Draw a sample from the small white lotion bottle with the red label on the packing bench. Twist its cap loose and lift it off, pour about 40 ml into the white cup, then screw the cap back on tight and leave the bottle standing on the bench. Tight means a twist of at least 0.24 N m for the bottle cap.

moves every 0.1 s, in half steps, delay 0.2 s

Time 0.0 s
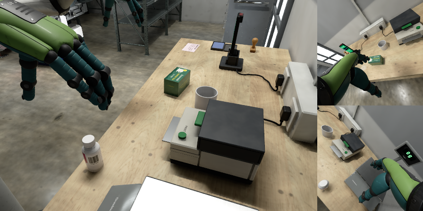C536 R460543315500600500600500498096t515488623i521606624m504606625r487607622l472604602e381520254 L464552439500600500400500502096t515512623i521394624m504394625r487393622l472396602e390547495

hold
L498504493497500500500
L497510482493500499500r500501500
L494518464486500501500t500497501i500502501m500501500r500502500l500501501
L492528444477502502500t500491502i500504501m500503500r500503500l500502501
L487538422469502503500t500497501i500501500m500501500
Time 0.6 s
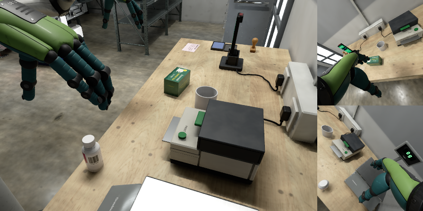C536 R460543315500600500600500498096t515488623i521606624m504606625r487607622l472604602e381520254 L464554434500600494400500502096t515511623i521395624m504394625r487394622l472396602e390548494

L482544407462502502500t500487503i500507502m500506500r500502500l500502501
R499506504500502500500t500503501i500498501m500499500r500499500l500499500 L478548401460502501500t500502499i500501500m500503500
R495518512500504500500t500508502i500496501m500498500r500496500l500497502 L480552402459502502500t500503499i500501500m500501500l500498499
R492540525500506500500t500504501i500496501m500495500r500495500 L481554404458502504500t500504499i500499500m500501500r500502500l500501501e498550490
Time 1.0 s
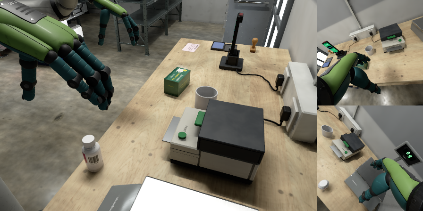C536 R460543316500600500600500497096t515489623i521605624m504606625r487606622l472604602e381520254 L460563414499595469400500504087t515502626i521401626m504399625r488397622l472399604e390554493

R491562539500510500500t500515503i500492502m500494500r500493500l500495503 L484554401456502503500t500496501i500502501m500502500
R488578552500518500500t500501500i500497500m500498500r500498500l500501500 L485554399455502501500t500498500i500502500m500501500r500502500
R486584561500526500500t500502499i500496499m500495500r500495500l500498501 L485552399455502501500t500492502i500505501m500502501r500502500l500502501
R482584566500536500500m500495500r500495500l500496502 L485552399453504503500t500503499i500499499m500501500
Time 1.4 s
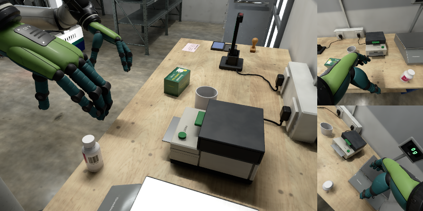C536 R458556324500600500599500488084t515500626i521597626m504601625r488600622l472600605e385525257 L456574391496580441400499506088t515503625i521401626m504400625r488399622l472399604e390567490

R476578566500548500500t500501499i500496500m500495500e544516566 L487552403456502503500t500495501i500501501m500503500r500502500l500502501
R473576566500556500500t500504500i500494500m500495500r500495500l500496502 L485560412457502501500t500504499i500499499m500501500l501500500
R476572560500558500500t500505500i500494500m500495500r500495500l501496502e543520586 L486570426462502502500t500497501i500503500m500501500r500502500l500502501
R479566550500552500500t500505500i500495500m500495500r500495500l501496502e534514578 L488574446469500503500t500485502i500509501m500505500r500502500
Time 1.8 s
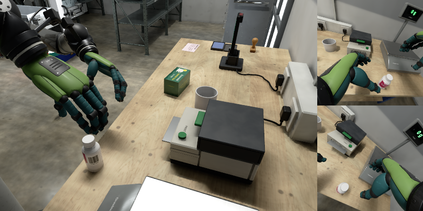C536 R453574338500600500590500456079t515500624i521593625m504595625r488594622l472595607e394530271 L453585369493557418400500509084t515501626i521403626m504402626r488401621l472401605e387591477

R485558537500540500500t500504500m500499500l500497501e523500563 L494568466476500501500t500501499i500501500m500502500
R491546524500526500500t500514500i500491500m500496500e514496543 L494556482484500500500i500498499
R498532509500512500500t500501500i500499500m500498500 L496536492492500501500t500509497
R500520503500504500500i500502500m500498500 L498520496494500501500t500501500i500499500m500501500
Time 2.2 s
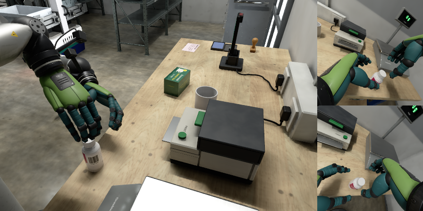C536 R449586347501600500572500430066t515508625i521586625m504590625r488589622l473589609e400531284 L451599361491540409400500510079t515499626i521406626m504405626r488403621l472403606e378603470

R502506501500502500500 Lt500489502i500506501m500504500
R500500500 L500502500t500500499i500500499m500499500
Li500498499
Rt500501500i500499500l500502499 Lt500508498i500497499m500499499r500501500
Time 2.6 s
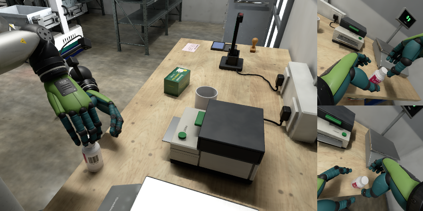C536 R449589347501600500570500428067t515506624i521588625m504588625r488589622l473588609e400533285 L451601360491538408400501510074t515496626i521408626m504407626r488403621l472403606e376604470

R502504501t500503500m500499500r500498500l500500499 L501504493t500502500i500501500m500500499r500502500l500501501
R500512503t500505500i500497500r500493500l500499500 L498510483t500499500i500501500r500501500l501500500
R500524500i500495500m500495500r500495500l499499499 L497518469t500498500i500501500m500501500r500504500l501504502
R500532500t500504500i500495500m500495500r500496500l499500499 L495528459t500495501i500502501m500502501r500507500l500505502
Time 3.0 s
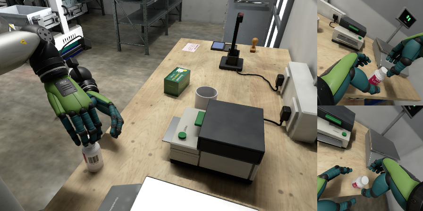C536 R449590347501600500570500429064t515508624i521586625m504588625r488586622l474585610e400533286 L451602358491538408400500510082t515502624i521406625m504405625r488404621l472404607e376605468

R500532500t500504500i500495500m500495500r500495500l499497499 L495528459t500498500i500503500m500503500r500503500l500502501
R499528502t500504500i500495500m500495500r500495500 L497520463t500495500i500505500m500506500r500505500l500504501
R499522502t500504500i500495500m500495500r500495500l499497498e502522501 L496514473t500491500i500510500m500510500r500505500l500504501
R500518500t500504500m500495500l500500499 L497510482t500493500i500504500m500506500l500504501
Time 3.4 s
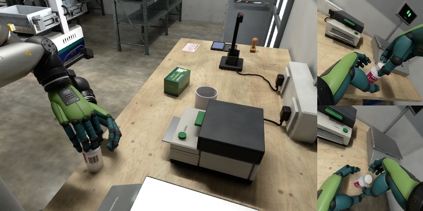C536 R449597347500600500570500429053t515513624i521580625m504582625r488580622l473580610e400537286 L450608350491538408400501510074t515498625i521409626m504409625r488410621l473408608e375612459

R500510500t500502500i500499500m500499500l500499499 L498506490t500497500i500502500m500501500r500505500l500504500
Rt500504500i500498500m500499500l500499500 Lt500501500i500501500m500502500r500502500
Rt500501500i500499500 Lt500497500i500504500m500504500r500503500l500503500
Rt500504500i500497500m500498500r500494500l500494500 Lt500494500i500507500m500508500r500505500l500505500
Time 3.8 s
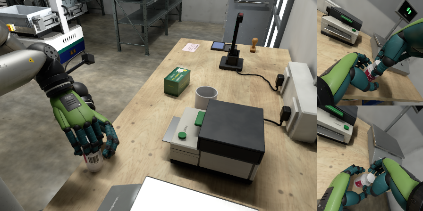C536 R449599347501600500570500429046t515517624i521577625m504578625r488577622l473579609e400540286 L449609347491538408400501510062t515492625i521415626m504414625r488416621l473415609e375614457

Rt500502500m500497500r500497500l500497500 Lt500490500i500511500m500511500r500511500l500510500
Rt500507500i500492500m500492500r500493500l500493500 Lt500490500i500512500m500512500r500512500l500512500
Rt500511500i500488500m500488500r500490500l500490500 Lt500490500i500513500m500512500r500512500l500512500
Rt500511500i500488500m500488500r500488500l500488500 Lt500500499i500501500m500501500r500505500l500505500
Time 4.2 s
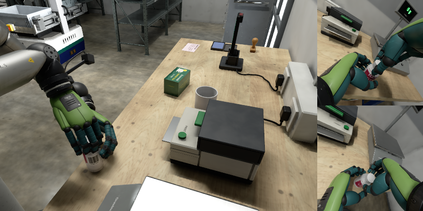C536 R449599347501600500570500429037t515521625i521572625m504574625r488572622l472574609e400540286 L449609347491538408400501510042t515483625i521426626m504426625r488426622l472425609e375614457

Rt500510500i500494500m500495500r500494500l500495500 Lt500495499i500501499r500501500
Rt500502499i500499500m500499499r500495500l500496500 Lr500501500
Rt500505498i500499499m500498499 Lt500492499i500503499m500502499r500501500l500502500
Ri500498499 Lr500501500
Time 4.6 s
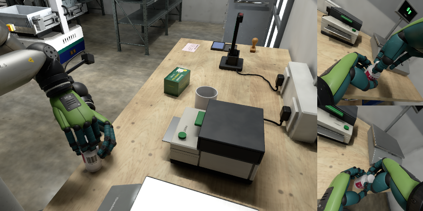C536 R449599347501600500570500429024t516527625i521564626m504567626r488562622l472564609e400540286 L449609347491538408400501510042t515484625i521428625m504427626r488430622l472430609e375614457

hold
hold
R498500499t500503499m500498499 Lt500496500i500502500m500501500
R497498497t500509498i500496499m500497499l500499500 Lt500490499i500504500m500502500r500502499l500499500
Rt502526492i499487496m500492497 Lt502472493i499512497m500506498r500504499
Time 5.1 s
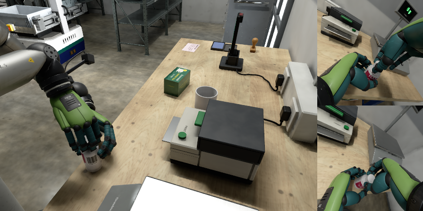C536 R449599347501600500570500429024t516526624i521564625m504567626r488559622l472562609e400540286 L449609347491538408400501510041t515484625i521428625m504428625r488430622l472432609e375614457

Rt504540482i499479492m500487495 Lt504456485i499521494m500511497r500506498
Rt504543478i499476489m501485493 Lt505452481i499524492m500512496
R498500499499498502500t504540479i498475489m501483493r500499500 Lt504452481i499525492m500514496
R498500499499488502500t503538480i496477490m502480492l500499500 Ll500501500
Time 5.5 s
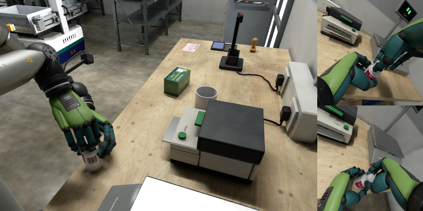C536 R449599347501600500570500429017t517533623i524561625m503569626r488559622l472561609e400540286 L449609347491538408400501510038t516482624i521429625m504428625r487430621l472431609e375614457

R498500499500476500500i493486494m502475490r500497499 Li500526491
R500500497500462500500t502532484i494497499m502470488r500494498l500498500 Lm501514495
R500500497500454500500t502529486m501473490
R500500497500448500500t502525488i497497499m501477492e483488455
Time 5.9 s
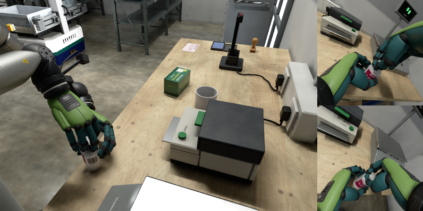C536 R449599348500600500582500442007t516540622i523549621m503574628r486559622l472559609e399539282 L449609347491538408400501510038t518481625i521428626m503429625r487431621l472432609e375614456

R499502494500444500500t502520491i498497499m503478492r502496499 Lt499454480r501503500
R499502494500442500500t499514494i498497499m504479492
R499502494500442500500t497509497i497497499m504479493 Lt496454480i500528490r501503500
R498502496500442500500t494506498m503480493r502501500e478492455
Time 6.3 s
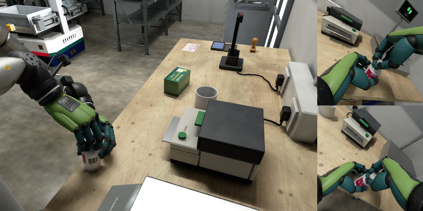C536 R448599348500600500598500478006t520543621i523554624m502574628r486554621l472558609e395537272 L449609347492538408400500509037t521480625i521427626m504429625r488432621l472432609e375614456

R499502494500444500500t496507497m502483495r501503501
R501500496498450499500 Lt495455480r500505499
R501500496498460499500i498492497r500507503 L499498502
R501500496499476502500t494507496i498490496r500509503
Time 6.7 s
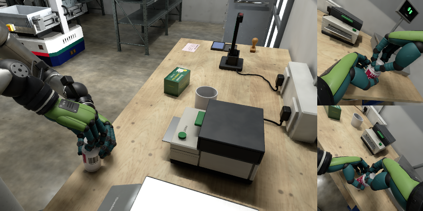C536 R448599348500600501598499518007t523544621i523559625m501572628r487549619l472558609e391537264 L449609347492538408400500509037t520480625i521427626m504429625r488432621l472432609e375614456

Rt493508496m503484495
Rt492509496i497488496m503484495r499511504l501499500 Lt494455480m501514495r501505499
R501500496498498499500t492510496i497487496m503484495
Rt492511495
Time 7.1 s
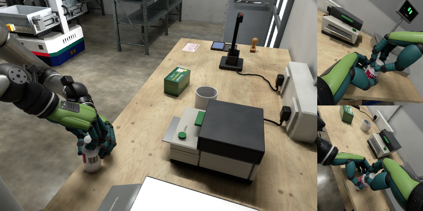C536 R448599347500600501596500527006t524544621i523560625m502571628r488548618l472558609e390537262 L449609347492538408400500509037t519480625i522427626m504429625r488432622l472432609e375614456

Rt491510496r499509504
Rt494506498i498491497m501489497r499507503 Lt494458483i499525493m501513496
R503498497t498502499i499497499m500496499r500502501 Lt492465488i499521495m501511497r500505499
Rt500500499i500501500m500501500r500501500 Lt495477494i499514497m501507498r500503499
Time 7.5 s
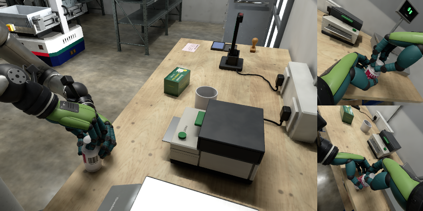C536 R448599347501600500596499528006t525544621i523559625m503571628r488549619l473557609e390537262 L449609347492538408400500509038t518480625i522427626m504428625r488431622l472432609e375614456

R503496497t499499500i500501500l500501500 Lt498492499i500505499m500503499r500502500
Rt499499500i500501500m500502500r500503500l500503500 Lt502501500i501500500m500501500r500501500l500499500
Rt498498500i499502499m500502499r500504501l500504500 Lt501501500i500499500m500500499r501500500l500498500
Rt497492501i499506500m500504499r500506500l500507500
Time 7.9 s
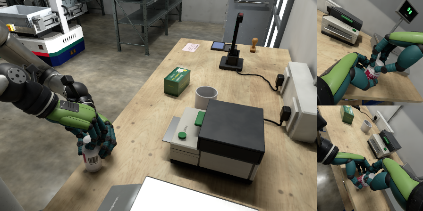C536 R448599347500600500596500528010t526543621i524562626m502573628r488548618l473559609e390537262 L449609347491538408400500509041t518482625i522426626m504427626r487430622l472432609e375614456

Rt493480503i499512500m501507498r499518502l500512500 Lt497492499i499505499m500503499r500502499
R503498500t492480503i498512499m502505497r499526502 Lt497488498i499508498m500504499l500501500
Rt494487502i497509499m502501497r500525502l500510500 Lt498488498i500509498m500505499
Rt496495501i497503500m501497499l500505500 Lt500489498
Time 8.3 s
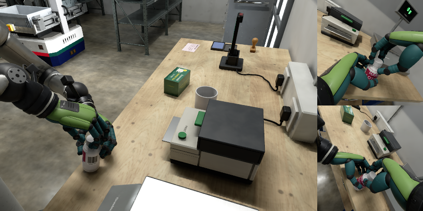C536 R448599347500600500596500528036t520526624i523573625m503580626r487566620l473570609e390536262 L449609347491538408400500510041t516481625i521424626m504426626r488431622l472430609e375613457

Ri499498500m500495500r501501501l500503500 Lt502488498i500507499
Rt499495500i500501501m500500501r500500501l500506500 Lt502491499i500505500m500503500
R498496499t499491500i500505501m500505501r500503501l500508500 Lt500497500i500502500m500501500
R498492499500504500500t499496500i500502500m500501500r500501500l500503500 Lt499500500i500499500m500499500r500499500l500499500
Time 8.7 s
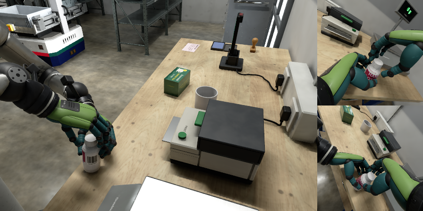C536 R448598347500600500596500528041t516520624i521576625m504577625r488578621l473577609e390536262 L449609347491538408400500510041t516481625i521425625m504427626r488432622l472431609e375613457

R500486500500524500500t500494500i500505500m500504500r500505500l500505500 Lt500501500m500499500r500498500l500498500
R502482501500548500500t500493500i500506500m500505500r500506500l500506500e517484530 Lt500499500i500501500m500500499r500499500l500499500
R502478501500568500500i500506500 Lt500499500i500500499m500500499
R502480501500578500500l500503500 Lt500503500i500496500m500496500r500497500l500496500
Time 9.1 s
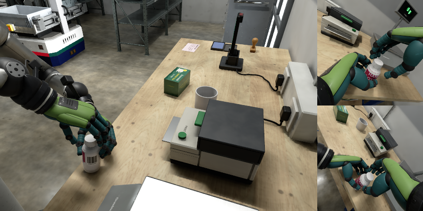C536 R448596347500600500600500510056t515512625i521583626m504583625r488583622l472585610e392534265 L449609347491538408400501510043t515483625i521424626m504426626r488430622l472430609e375613457

R502488501500582500500e532494568 Lt500510499i500489500m500490500r500487500l500486500
R502498501499584502500 Lt500514499i500486500m500487500r500485501l500483500
R502502501499572502500 Lt500509500i500492500m500490500r500485500l501488500
R503502500500558500500e517506551
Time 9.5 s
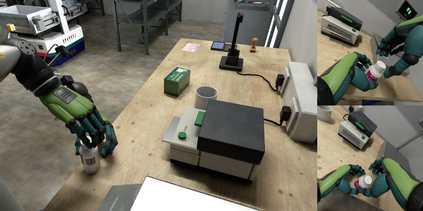C536 R449593347500600500587500450062t515508624i521585626m504585625r488586622l472589609e398534279 L449609347491538408400501510062t515492624i521414625m504416625r488419622l472417610e375613457

R500500500500534500500 Ll501499500
R500500500499510502500 Lt500499500l500497499
R500500500
hold
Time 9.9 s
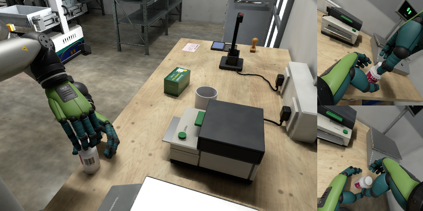C536 R449593347500600500570500429062t515508624i521585626m504585625r488586622l472588609e400534285 L449609347491538408400501510070t515496625i521411625m504411625r488411622l473411609e375613457

hold
hold
R498502499500512500500 L496500499500494500500t500498500i500501500m500501500r500501500l500501500
R495502496500524500500t500501500r500499500 L494500498500488500500t500492500i499504500m500502500r500503500l500502501
R491504495500538500500i500499500l500502499 L491500495500482500500t500498500i500501500m500501500
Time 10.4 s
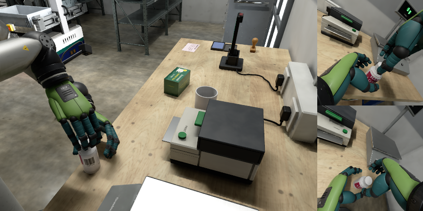C536 R449593347500600500569500428062t515508624i521585626m504585625r488586622l472588609e400535286 L449609347492538408400501509069t515495624i521411625m504411625r488411622l472409608e373614456

R492508494498548499500t500502500i500498500m500498500r500498500l500499500 L491500495500476500500t501488500i500507500m500504500r500503500l500503500
R493512496498546499500t500505500l500498500 L490500494500474500500t500501500i500502500m500502500l500502500
R493512496500540500500t500502500m500498500r500498500l500502499 L491500495500474500500t500495500i500503500m500502500r500502500l500502500
R497516497500528500500t500506500i500497500m500498500r500498500l499500499 L494500495500480500500t500504500i500499500m500502500e448518444
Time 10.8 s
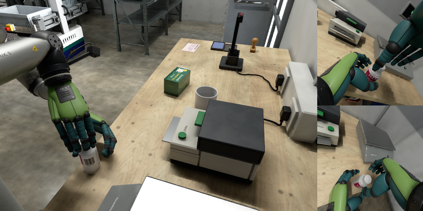C536 R447594346500600500545500411060t515510624i521584626m504584625r488585622l473585610e402539292 L448609346506538408400500494056t515486625i521416626m504414625r488414622l473413609e360622443

R500522500500516500500t501515498i500491499m500495499r500497500l499499499 L495500496500486500500i500500499e470508467
R502520501500510500500t500500499i500499500m500499500l499502499 L497500497500492500500t500503500i500500499
R500514500500506500500t500496500i500501500m500499500l499501499 Lt500498500i500503500m500503500r500503500l500502500
Rt499493501i500502500l499503498 Lt500492500i500508501m500508500r500508500l500508500
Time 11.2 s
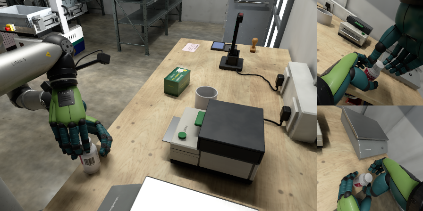C536 R447598346500600500527500404044t516520624i521578625m504580625r488582622l473581611e402543295 L447609346518538409402501480058t515489625i521417625m504416625r488416622l472414609e352625434

Rl499503498 Lt500489500i500512501m500512500r500512500l500511500
Rl499504498 Lt500489500i500512500m500512500r500512500l500510500
Rl499503498 Lt500489500i500508500m500499500r500511500l500510500
Rl499503498 Lt500492498i500504499m500502499r500502500l500505500
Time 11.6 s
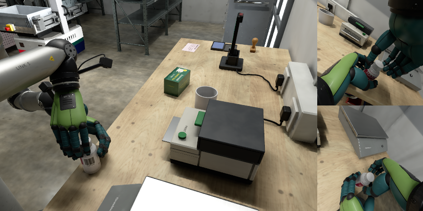C536 R447599346501600500525500403052t515513624i521580625m504581625r488581622l473580612e402543295 L447609346519538409402500480041t515482625i521426626m504425626r488426622l472424610e352625434

Rl499503498 Lt502473492i499512496m500506497r500503499
Rl499504498 Lt503458483i499521493m500512496r500506498
Rl499504498 Lt504456481i499524492m500513496r501507498
Rl499504498 Lt503456481i499527492m501515496l500501500
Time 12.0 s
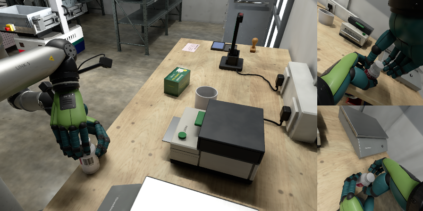C536 R447599346501600500525500403052t515513624i521580625m504581625r488581622l473579612e402543295 L447609346519538409402501480038t516480624i521428625m504426625r487428622l472430610e352625434

Rl499504498 Lm501515496l500502500
Rl499504498
Rl499503498 Li500527491
Rt500503500i500497500m500497500r500497500l499508498
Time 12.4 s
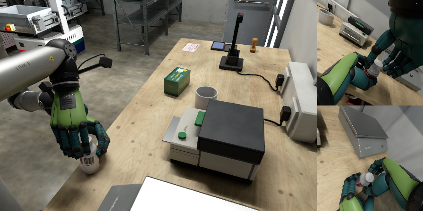C536 R447599346501600500525500403052t515513624i521580625m504581625r488581622l473580611e402543295 L447609346519538409402501480037t517478624i520427626m504426625r487428622l472432610e352625434

Rt500505500i500495500m500495500r500495500l499503498
R501500498t500508500i500493500m500493500r500493500l499498498
Rt500511500i500489500m500489500r500489500
Rt500511500i500489500m500488500r500488500l500497498
Rt500511500i500489500m500488500r500488500l500494499 Lt501457481
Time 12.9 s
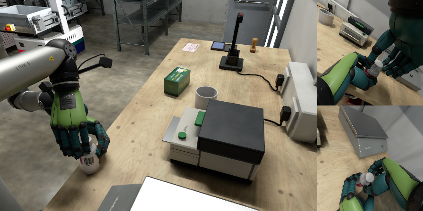C536 R447599345501600500525500403039t515520625i521574625m504574625r488575622l473579611e402543295 L447609346519538409402501480037t517479624i521427625m504426625r488428622l472432610e352625434

Rt501507498i500497499m500499499r500495500l500489500
Rt502524492i500489496m500498498l500489500
R500500500t505539482i499480492m500493496
Rt505540480i499477491m500490496
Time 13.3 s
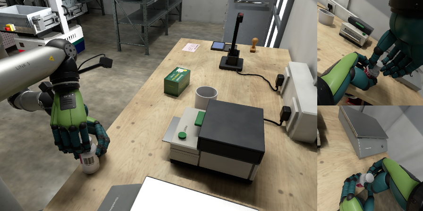C536 R447599345501600500525500403025t515527625i521567626m504565625r488563622l472570610e402543295 L447609346519538409402501480037t517479624i521427625m504426625r488428622l472432610e352625434

Rt505540480i498473490m501487495r500499500l500498500
R500498497500490500500r500497500l500497500e499488492
R500498497499476502500m501486495
R500498497499462502500m501487495
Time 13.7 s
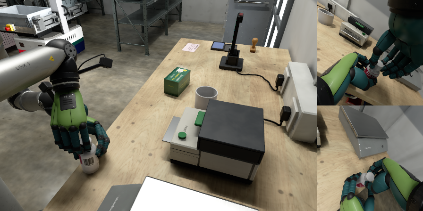C536 R447599346501600500526500404022t515530624i519568625m504566625r488563622l472565609e402542294 L447609345519538409402501480037t516479624i521428625m504426625r488428622l472432610e352625434

R501498498500452500500
R501498498501448498500t502539480i503471489 Lt500457482
R500496497500444500500e487478456
R500496497500442500500t497539480m501490496
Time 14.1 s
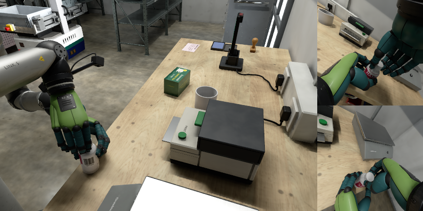C536 R447599345500600500554500416021t520531624i516569625m504564625r488560622l472563609e401540287 L447609345519538409402500480037t517479624i521427625m504426625r488429622l472432610e352625434

R501498498500446500500t493538481i505470489
R504498498500450500500
R504496498501460498500t489536481i505469488m501494497e485488464
R501496498501476498500t486535482i505470488 Lt497457482
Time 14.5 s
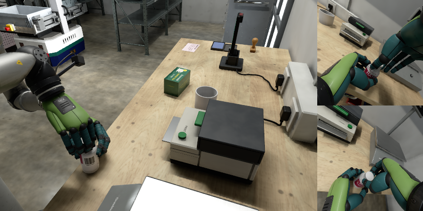C536 R446599345500600499583500444017t526532623i515569625m503560624r488560622l472563609e398537278 L447609346519538410402500479037t518479624i520427625m504426625r488429621l472432610e352625434

R502498501501490498500t483533483i503473490m501497498
Rt483532484
Rt483531485i496475491 Lt495457481
R501498498500496500500t485533484i497473490m502494498
